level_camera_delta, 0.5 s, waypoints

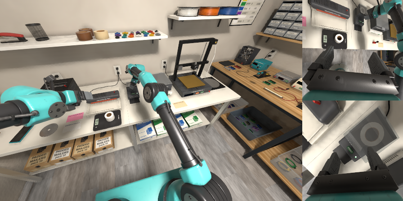R -176 576 809, -41 91 9, 23 0 97, 74. L -346 343 359, 16 67 73, 93 -34 11, 94. Camera 725, 0 70 72, 100 0 0

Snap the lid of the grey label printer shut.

R499521496499497495500 L500500500
